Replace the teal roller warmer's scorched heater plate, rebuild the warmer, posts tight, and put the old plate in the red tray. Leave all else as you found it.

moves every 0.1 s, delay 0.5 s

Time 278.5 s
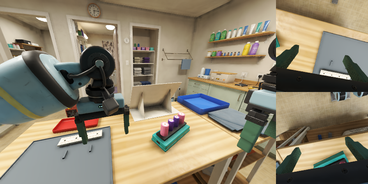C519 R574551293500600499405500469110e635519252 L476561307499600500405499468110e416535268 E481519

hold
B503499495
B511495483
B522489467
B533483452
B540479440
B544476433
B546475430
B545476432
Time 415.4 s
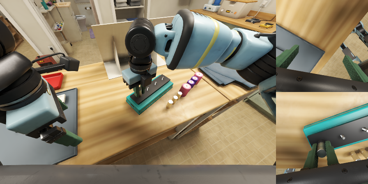C551 R501580309500600500574500567019e577532294 L453565271500600499566499425110e377515265 E500551

R500500500500500500515
R500500500500500500510
hold
hold
R500500500500513500500
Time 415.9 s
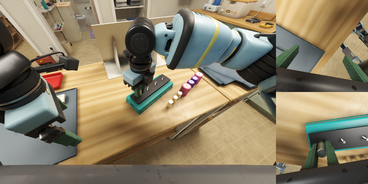C551 R501580309499600500570500572019e577532294 L453565271500600499566499425110e377515265 E500551

R500500500500535500500e500495500
R500500500500550500500
R500499500500555500500e499493499
R500499500500556500500
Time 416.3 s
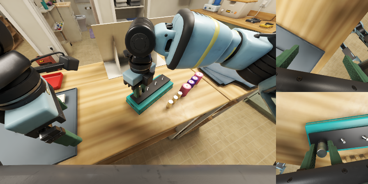C551 R501580309499600500570500572029e577532294 L453565271500600499566499425110e377515265 E500551

R500500501500557500500e499493499
R500501500500557500500
R500500500500556500500e501491498
R500500500500556500500
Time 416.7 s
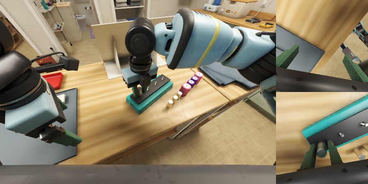C551 R502580309500600501593500536029e577531294 L453565271500600499566499425110e377515265 E500551

R500499500500557500500
R500499501500556500500e499491498
R500500501500556500500
R499500500500556500500e497490498
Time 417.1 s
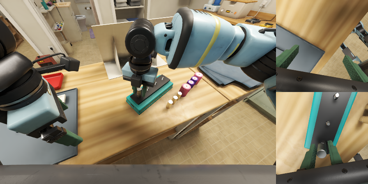C551 R502581309500600501584500446029e577528293 L453566271500600499566499425110e377515265 E500551

R500500499500556500500
R500500499500556500500
R500501500500557500500e499489497
R500500500500556500500
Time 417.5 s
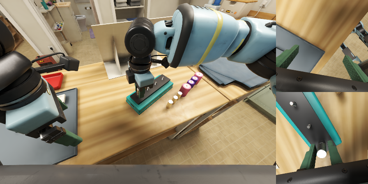C551 R502580309501600500516500401029e577524292 L453565271500600499566499425110e377515265 E500551

R500500500500556500500
R500500500500556500500e498490497
R500500500500556501500
R500499500500556501500e498488496
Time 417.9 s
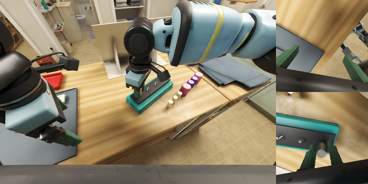C551 R502580308501600500447500416029e577521292 L453565271500600499566499425110e377515265 E500551

R500500500500557500500
R500499500500557500500e495486495
R500500500500556500500
R501500500500543500500
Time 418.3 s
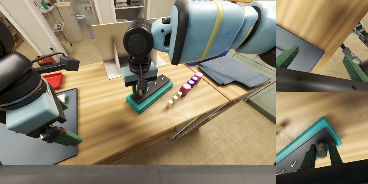C551 R501580308501600500400501493029e575516290 L453566271500600499566499425110e377515265 E500551

R500500500500522500500
hold
hold
R500500500500499500487
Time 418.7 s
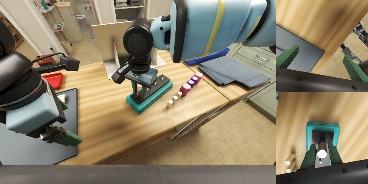C551 R501580308500600499421500562029e574512289 L453566271500600499566499425110e377515265 E500551

hold
hold
hold
R501500500500488500496
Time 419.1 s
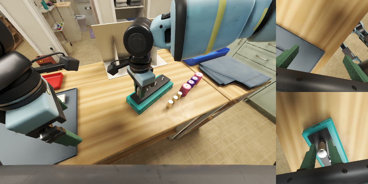C551 R501580309500600499452500588029e574509288 L453566271500600499566499425110e377515265 E500551

R501500500500466500500e503506502
R501500500500449500500
R501500500500444500500
R501500500500444500500e503511504
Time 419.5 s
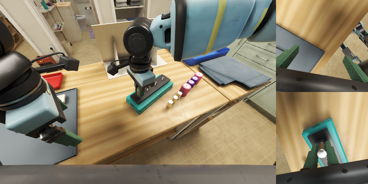C551 R501580309500600500451500587019e574510288 L453566271500600499566499425110e377515265 E500551

R501500500500444500500
R501500500500444500500e502509503
R501500499500444500500
R501500499500444500500
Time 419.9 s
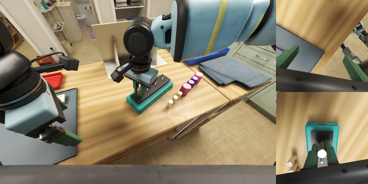C551 R501580308500600500413500550019e575512289 L453565271500600499566499425110e377515265 E500551

R501500499500443500500e501510503
R501500499500443500500
R501500500500444500500e501508502
R501500500500444500500
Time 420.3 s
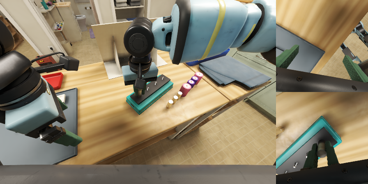C551 R502580308500600500405500470019e576517290 L453565271500600499566499425110e377515265 E500551

R501500500500444500500
R501500500500444500500e500508502
R501500500500443500500
R501501500500443500500e502506501
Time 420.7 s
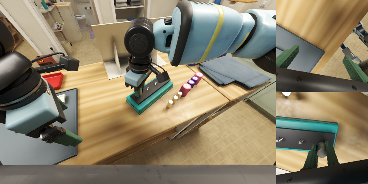C551 R502580308500600500458500409019e577522292 L453566271500600499566499425110e377515265 E500551

R501501500500444500500
R501501500500444500500
R501501500500444500500e501507501
R501501500500444500500
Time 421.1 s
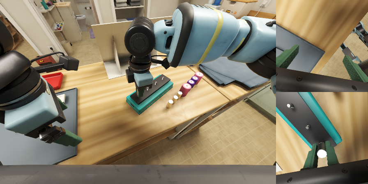C551 R502580309500600500539500408019e577525293 L453565271500600499566499425110e377515265 E500551

R501501500500444500500e500505501
R500501500500444500500
R500501500500444500500e499505501
R500501500500456500500
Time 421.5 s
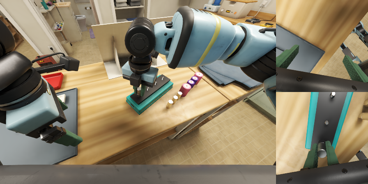C551 R502580309500600500595500467019e577529293 L453566271500600499566499425110e377515265 E500551

R500501500500478500500
hold
hold
R500501500500500500515
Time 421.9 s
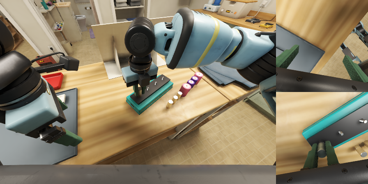C551 R501580309500600500588500547019e577531294 L453566271500600499566499425110e377515265 E500551

R500501500500500500510
hold
hold
R500500500500504500500
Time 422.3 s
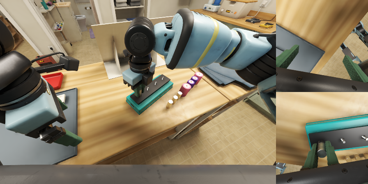C551 R501580309500600500570500571019e577532294 L453566271500600499566499425110e377515265 E500551

R500499500500523500500
R500499500500544500500e501494500
R500500500500554500500
R500500500500556500500e502492498
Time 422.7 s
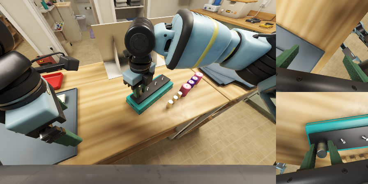C551 R501580309500600500570500571029e577532294 L453565271500600499566499425110e377515265 E500551

R500500500500556500500
R500499500500556500500
R500499500500556500500e501491498
R500500500500557500500
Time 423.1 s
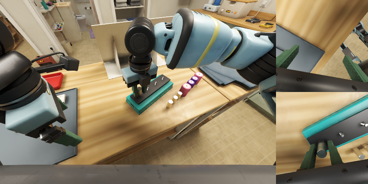C551 R502580309500600500594500535029e577532294 L453566271500600499566499425110e377515265 E500551

R500500500500557500500
R500500500500556500500e498493499
R500500500500556500500
R500500500500556500500e499491498
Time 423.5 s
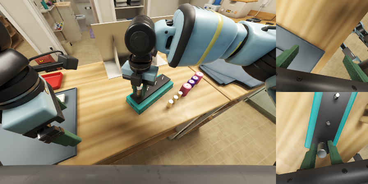C551 R502579309500600500584500446029e577527293 L453565271500600499566499425110e377514265 E500551

R500501499500556500500
R500499500500557500500e499488497
R500500500500556500500
R500499501500556500500
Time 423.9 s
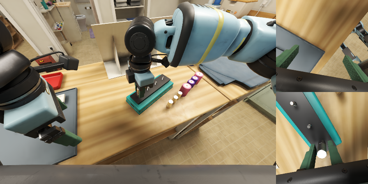C551 R502580309501600500527500404029e577526293 L453565271500600499566499425110e377515265 E500551

R500500500500556500500e499490497
R500500500500556500500
R500500499500556500500e497490497
R499500500500557500500
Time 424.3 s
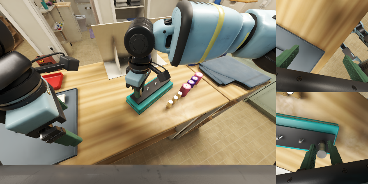C551 R502580308501600500438500422029e577521291 L453566271500600499566499425110e377515265 E500551

R500500500500557500500e498488496
R500500500500556501500
R500500500500556501500e498487495
R500500500500552500500
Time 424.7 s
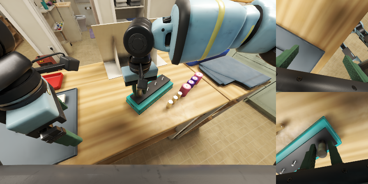C551 R501580308501600500400501493029e576516290 L453566271500600499566499425110e377515265 E500551

R500499500500533500500
R500500500500512500500
R500500500500502500500
R500500500500500500487
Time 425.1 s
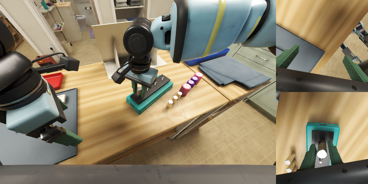C551 R501580308499600499428500569029e574512289 L453566271500600499566499425110e377515265 E500551

hold
hold
hold
R500500500500496500500
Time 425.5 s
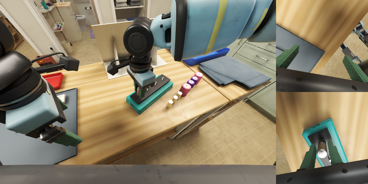C551 R501580309500600500451500587029e574510288 L453566271500600499566499425110e377515265 E500551

R500500500500477500495
R500500500500456500500e502508503
R500500500500446500500
R500500500500444500500
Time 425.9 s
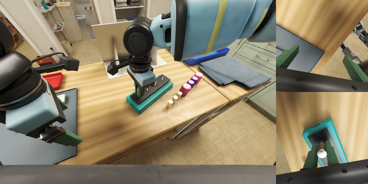C551 R501580309499600500452500587020e574510288 L453566271500600499566499425110e377515265 E500551

R500500500500444500500e503511504
R500500500500444500500
R500500500500443500500e502510503
R500500500500443500500
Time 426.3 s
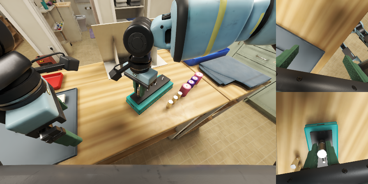C551 R501580308500600499419500559020e575512289 L453566271500600499566499425110e377515265 E500551

R500500499500444500500e502508502
R500500500500444500500
R500500500500444500500
R500500500500444500500e500507502
